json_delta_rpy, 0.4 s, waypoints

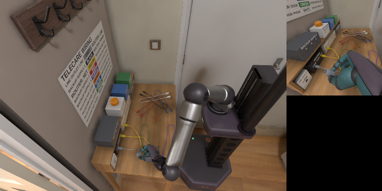R 511 338 977, 71 1 -71, 2 -100 1, 2, tips 16 35 124, 17 59 125, 6 45 63, -10 43 56, -22 42 51. Base. Camera 394 685 1845, 14 -67 -73, -99 -13 -6

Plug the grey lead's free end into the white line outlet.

{"arm": {"position": {"x": 69.1, "y": 3.3, "z": -99.0}, "rotation": {"roll": 0.0, "pitch": 7.9, "yaw": -1.4}, "grip": 0.00, "thumb": {"thumb_x": 1.8, "thumb_y": 15.1, "thumb_z": -4.7}, "index": {"index_x": 2.0, "index_y": -15.2, "index_z": -6.1}, "middle": {"middle_x": -0.1, "middle_y": 0.1, "middle_z": 0.0}, "ring": {"ring_x": -0.1, "ring_y": 0.1, "ring_z": -0.3}, "little": {"little_x": 0.5, "little_y": 0.0, "little_z": 0.3}}, "base": {"forward": 0.0, "left": 0.2, "turn_left": 0.0}}
